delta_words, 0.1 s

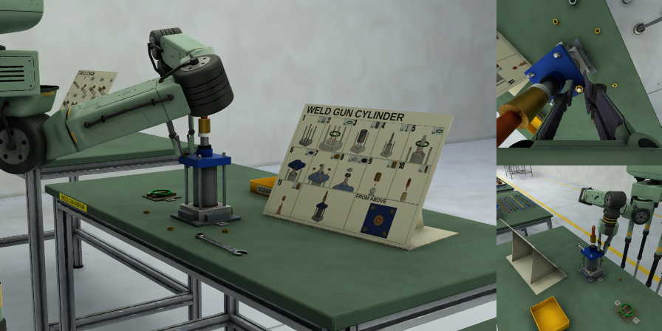R -151 236 1660, 15 99 -3, -99 15 -2, 19. Base. Camera 408, 0 17 99, 100 0 0

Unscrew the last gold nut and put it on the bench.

R left 3 down 1 tipaway 4 cw 26 tipright 1 open 1 B500500500
